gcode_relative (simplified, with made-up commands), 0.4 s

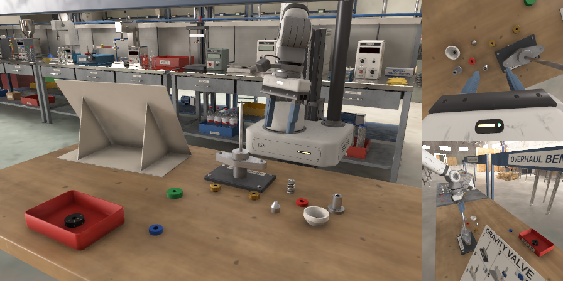R 477 131 184, 12 -8 -99, -31 -95 4, 60. Base. Camera 1275 421 420, -81 -50 -31, -52 85 -1

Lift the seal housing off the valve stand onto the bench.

G91 G1 X-23.1 Y-20.0 Z-8.0 A-4.9 B-10.8 C-10.1 S59.6
